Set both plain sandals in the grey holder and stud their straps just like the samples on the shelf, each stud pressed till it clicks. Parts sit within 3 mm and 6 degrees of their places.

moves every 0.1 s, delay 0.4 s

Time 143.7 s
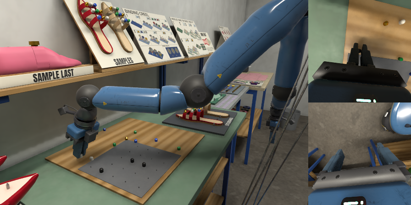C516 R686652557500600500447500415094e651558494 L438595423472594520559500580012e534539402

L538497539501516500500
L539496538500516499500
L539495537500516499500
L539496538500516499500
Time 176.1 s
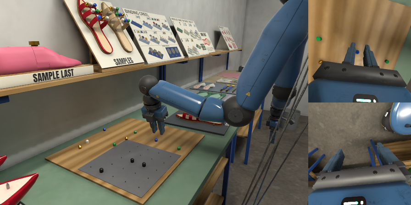C516 R685652557500600500447500415094e651558494 L502596461517594530586500450026e563553408

hold
L501505501
L501511502
L501512502
L500510501
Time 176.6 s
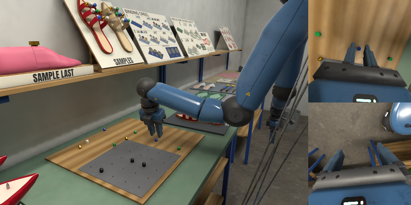C516 R686652557500600500447500415094e651558494 L502597460517594530586500450026e563553408

L500506500
hold
hold
hold
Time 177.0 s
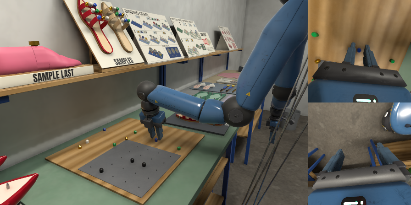C516 R686652557500600500447500415094e651558494 L502601460517594529586500450026e563554408

L500500500500500500474
hold
hold
hold
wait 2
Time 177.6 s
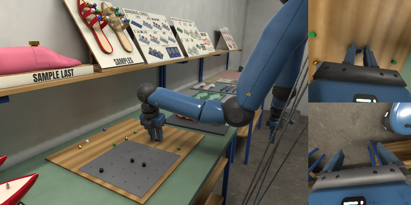C516 R686652557500600500447500415094e651558494 L502603460517594529586500450026e564554408

L502494501
L504486504
L511482512
L521482523
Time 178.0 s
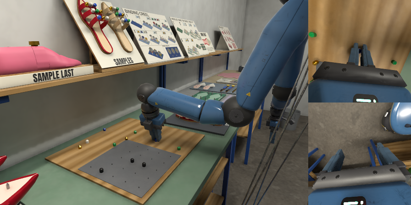C516 R686652557500600500447500415094e651558494 L502603460517594529586500450012e564554408

L529485531
L532487537
L533489539
L534489540
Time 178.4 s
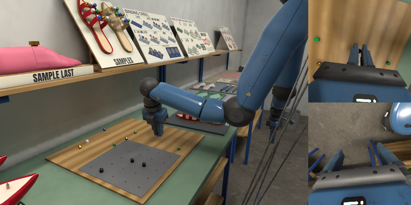C516 R685652557500600500447500415094e651558494 L507596466516594529586501450012e566554409

L535489540
L535489540
L534488539
L533488538
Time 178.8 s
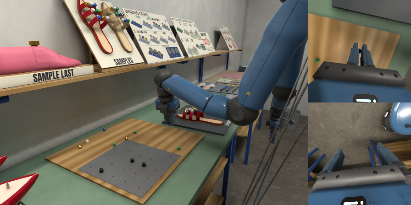C516 R686652557500600500447500415094e651558494 L521591482516594529586500450012e569554413

L532489538
L531489538
L532491538
L533494538
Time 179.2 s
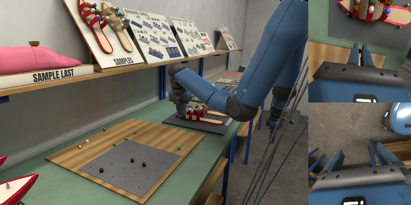C516 R686652557500600500447500415094e651558494 L538585502516594529587500450012e572553420

L534496538
L535497538
L535498537
L535498537
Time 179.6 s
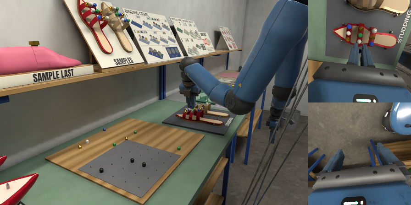C516 R685652557500600500447500415094e651558494 L553582518517594529586500450012e573550430

L533498536
L529498533
L522502526
L513508516
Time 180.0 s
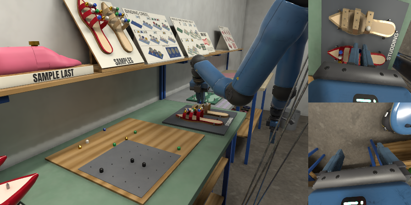C516 R686652557500600500447500415094e651558494 L567581533517594529586500450012e577545441

L506509507
hold
hold
hold
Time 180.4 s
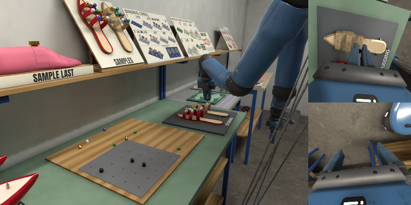C516 R686652557500600500447500415094e651558494 L577583545517594529586500450012e580539450

hold
L500503501
L500507502
L500507502
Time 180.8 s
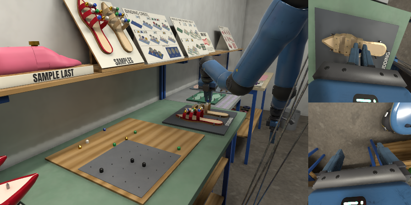C516 R685652557500600500447500415094e651558494 L577584545517594530586500450012e580539450

L500506501
L500505500
L500504500
L500504500
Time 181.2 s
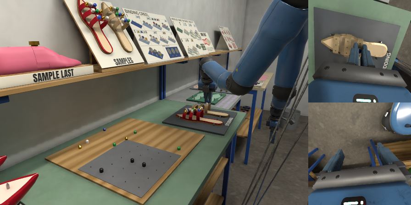C516 R686652557500600500447500415094e651558494 L577587546517594529586500450012e580539450

hold
L499502500
L499500500
hold
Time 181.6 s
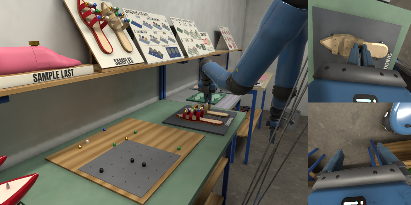C516 R686652557500600500447500415094e651558494 L577587546517594530586500450012e580539450

hold
hold
L499500500500500500515
L500500500500500500513
hold
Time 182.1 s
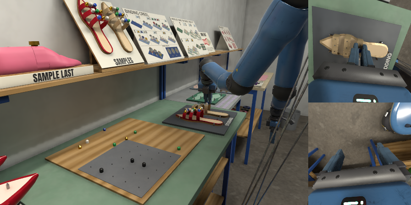C516 R686652557500600500447500415094e651558495 L577587546517594529586500450012e580539450

hold
hold
hold
L498494499
L494486497
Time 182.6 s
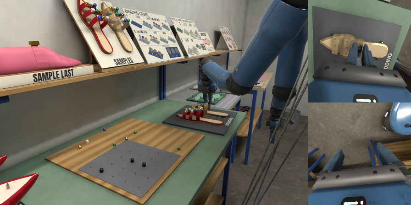C516 R685652557500600500447500415094e651558494 L577587546517594529586500450025e580539450

L484485491500498500500
L470493481500495500500
L460500473500493500500
L458503470500490500500
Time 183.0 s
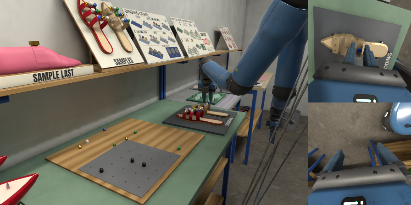C516 R686652557500600500447500415094e651558494 L576584545517594530586500450025e580539450

L457504471500488500500
L456504471500488500500
L456504471500488500500
L455505471500488500500
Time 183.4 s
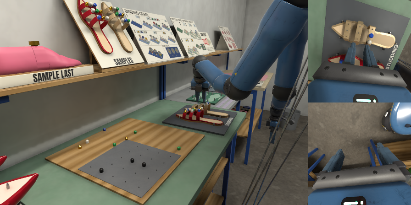C516 R685652557500600500447500415094e651558495 L560583535513594532591501459025e575544442

L454505471499488500500
L454506471499488500500
L454506471500488501500
L455506472500489501500
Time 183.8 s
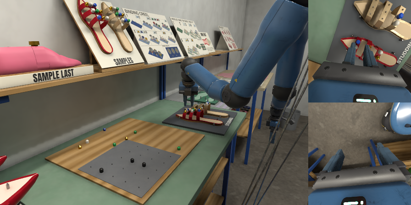C516 R686652557500600500447500415094e651558494 L541585522508594534597500477025e571548433

L455508472500489500500
L455509471500488500500
L456509471499488500500
L456509472499488501500
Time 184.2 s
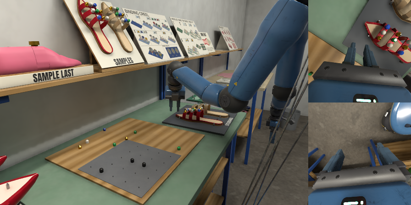C516 R686652557500600500447500415094e651558494 L520587510502594534600500495025e566549427

L456507472500488501500
L455507471500488500500
L456507471500489500500
L459506474500489501500
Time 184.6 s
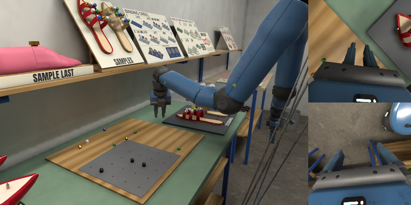C516 R686652557500600500447500415094e651558494 L498592496495594534599500515025e560549423

L468506479500492501500
L480507486500495501500
L490506492
hold
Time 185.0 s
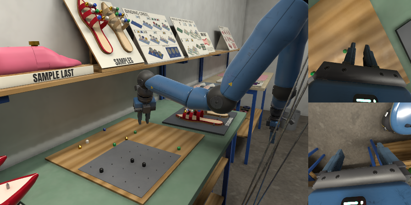C516 R686652557500600500447500415094e651558494 L482595485490594533596500530025e553547420

hold
hold
hold
L500506500
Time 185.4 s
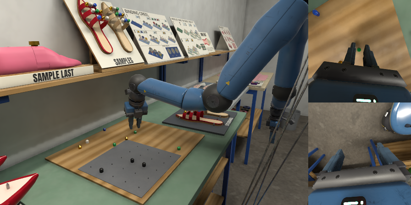C516 R686652557500600500447500415094e651558494 L476597481488594532594500534025e550546419

L501512500
L501512500
L501510500
L501506500
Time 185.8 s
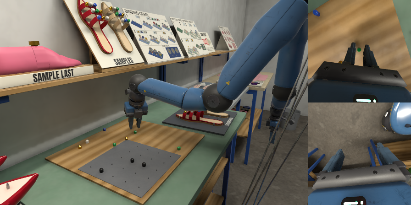C516 R686652557500600500447500415094e651558494 L476599481488594532594501534025e551546419

hold
hold
hold
L500500500500500500475
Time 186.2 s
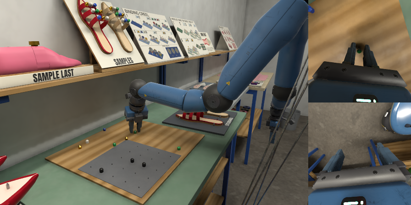C516 R686652557500600500447500415094e651558494 L476603481488594532594501534025e551546419

hold
hold
L500499500
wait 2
L502495501
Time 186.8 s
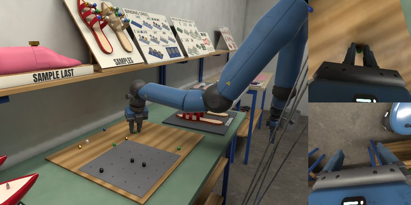C516 R686652557500600500447500415094e651558494 L476603481488594532594501534017e551546419

L506486504
L517481511499501500500
L530483520499504500500
L541488527500508499500
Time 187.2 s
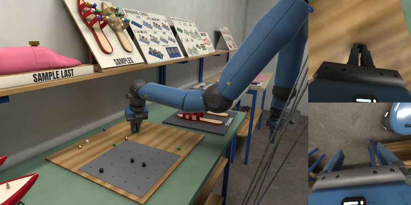C516 R685652557500600500447500415094e651558494 L476602481488594532594501534012e551546419

L546490530501511499500
L547492530500512500500
L545492530500512500500
L544492531500512499500
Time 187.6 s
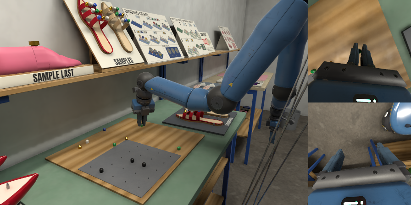C516 R686652557500600500447500415094e651558494 L491594491491594533597501526012e557548421

L545491532500512499500
L546491532501512500500
L547491531501512500500
L547491530500513499500
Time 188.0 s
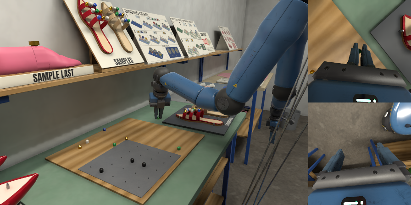C516 R686652557500600500447500415094e651558494 L511591504497594533600501508012e563550424

L545491530500513499500
L545492530500512499500
L546493530500512500500
L546493529500512500500
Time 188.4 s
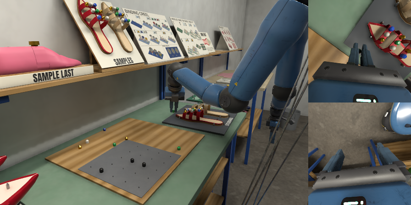C516 R686652557500600500447500415094e651558494 L532587518503594534599501489012e568549430

L546493530500512500500
L546494531500512499500
L546495532501512499500
L544496531501512500500
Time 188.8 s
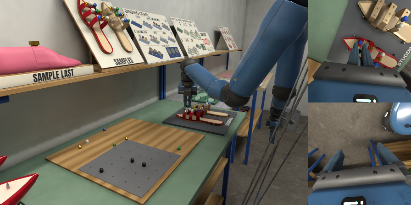C516 R686652557500600500447500415094e651558494 L552584531509594532596501471012e573546438

L541495528500511500500
L532498521500507500500
L519505513501503500500
L509508506
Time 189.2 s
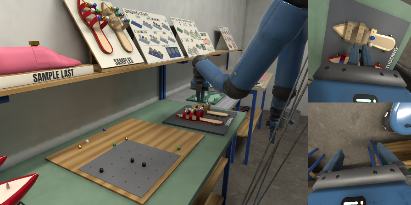C516 R686652557500600500447500415094e651558494 L572582545515594530589500454012e578540448

hold
hold
L500500500
hold
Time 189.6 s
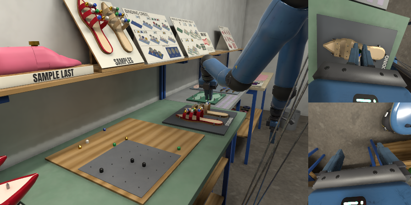C516 R686652557500600500447500415094e651558494 L579584550517594530586501450012e581536454

L501501500
L501504501
L501507501
L500507501
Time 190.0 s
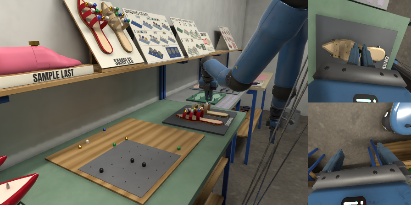C516 R686652557500600500447500415094e651558494 L579584550517594530587501450012e581536454

L500506500
L500505500
hold
hold
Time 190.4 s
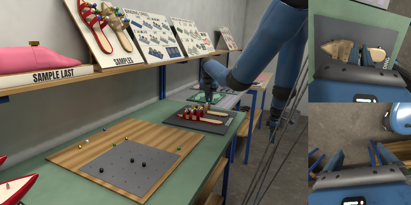C516 R686652557500600500447500415094e651558494 L580587550517594530587501450012e581536454

hold
L501500499
hold
hold
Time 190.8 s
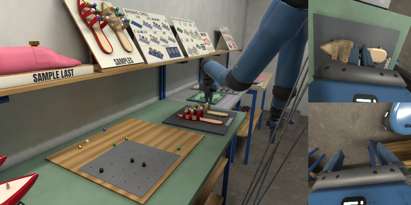C516 R686652557500600500447500415094e651558494 L579587550516594530587501450012e581536454

L501499500
hold
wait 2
L500499500500500500514
L500499500500500500513
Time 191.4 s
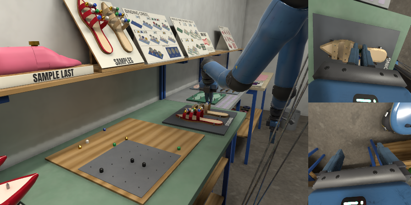C516 R686652557500600500447500415094e651558494 L580587550516594530587501450012e581537454

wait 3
L500500499
L499495497
L496486492
L490484482
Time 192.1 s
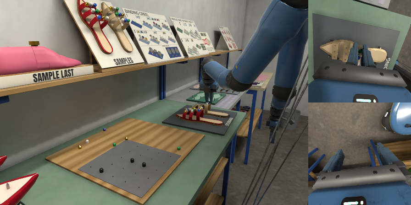C516 R686652557500600500447500415094e651558494 L580587550516594530587501450025e581536454

L484491468499499500500
L479497457498498500500
L475500452498498501500
L473501451498498501500
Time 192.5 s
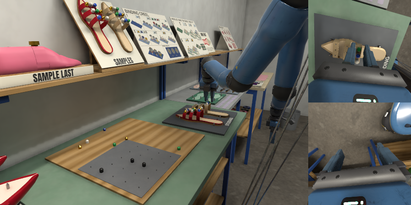C516 R686652557500600500447500415094e651558494 L579583548516594530587501450025e581539450

L473502449497498501500
L474502450497498501500
L475502451497498501500
L475504452497497501500
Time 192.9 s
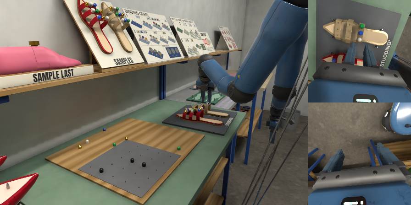C516 R686652557500600500447500415094e651558494 L569581529515595529588501452025e579548435

L475506452497497501500
L475508452497498501500
L475510452497498501500
L476511451497498501500
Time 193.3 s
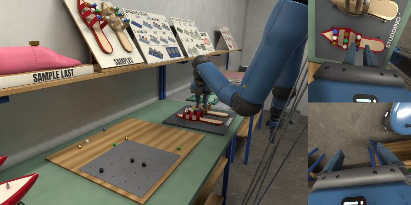C516 R686652557500600500447500415094e651558495 L556582505512596526590501456025e578554421

L476511452497498501500
L477511452497497502500
L477511452497497502500
L477511451497498501500
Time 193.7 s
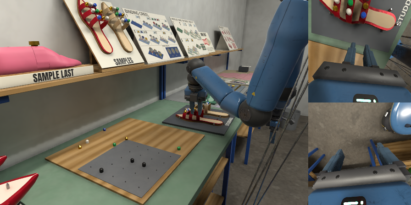C516 R686652557500600500447500415094e651558495 L545586484510597523591500459025e581557408

L476511451497498501500
L476511453497498501500
L477511456498498501500
L481510465498498501500
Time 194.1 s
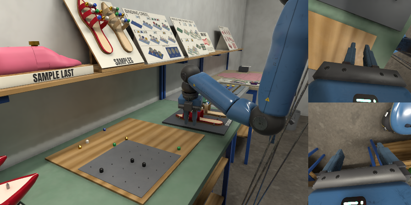C516 R686652557500600500447500415094e651558495 L537590466508598520592501462025e586558399

L487511477
L493509488
L498504495
hold
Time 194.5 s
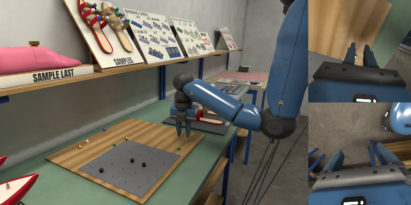C516 R686652557500600500447500415094e651558495 L527595446506598518594500465025e589558395

hold
L498506500
L497512499
L498513499
